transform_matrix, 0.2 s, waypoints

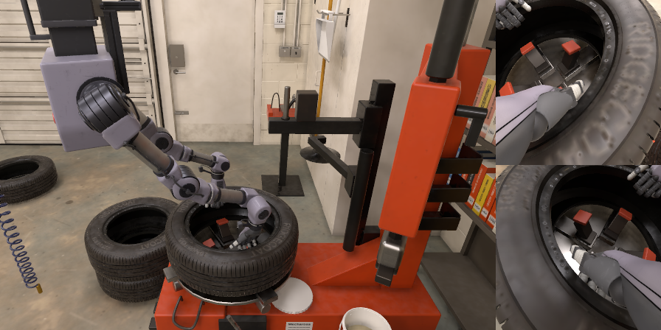R 452 -210 798, -11 -48 -87, -8 88 -47, 0, tips 64 96 80, 24 73 102, 5 68 102, -13 67 99, -33 69 87. L 450 233 797, -14 48 -87, 6 88 48, 0, tips 61 -98 79, 23 -71 100, 5 -67 99, -13 -64 97, -33 -70 90. Base. Camera 25 -1109 1732, 38 80 -46, 91 -42 1
right matrix: -0.991 -0.078 -0.110 0.452 -0.016 0.880 -0.475 -0.210 0.134 -0.469 -0.873 0.798; gripper: 0.000; thumb: 0.064 0.096 0.080; index: 0.024 0.073 0.102; middle: 0.005 0.068 0.102; ring: -0.013 0.067 0.099; little: -0.033 0.069 0.087
left matrix: -0.988 0.063 -0.139 0.450 -0.011 0.878 0.479 0.233 0.152 0.475 -0.867 0.797; gripper: 0.000; thumb: 0.061 -0.098 0.079; index: 0.023 -0.071 0.100; middle: 0.005 -0.067 0.099; ring: -0.013 -0.064 0.097; little: -0.033 -0.070 0.090
base: 0.000 0.000 0.000

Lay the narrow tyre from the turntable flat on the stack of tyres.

right matrix: -0.993 -0.052 -0.110 0.458 0.004 0.887 -0.461 -0.218 0.121 -0.458 -0.880 0.837; thumb: 0.061 0.098 0.079; index: 0.023 0.067 0.097; middle: 0.005 0.063 0.098; ring: -0.013 0.062 0.095; little: -0.032 0.064 0.084
left matrix: -0.992 0.055 -0.110 0.457 -0.002 0.886 0.463 0.235 0.123 0.460 -0.880 0.836; thumb: 0.064 -0.096 0.079; index: 0.023 -0.065 0.096; middle: 0.005 -0.063 0.095; ring: -0.013 -0.060 0.094; little: -0.032 -0.065 0.087
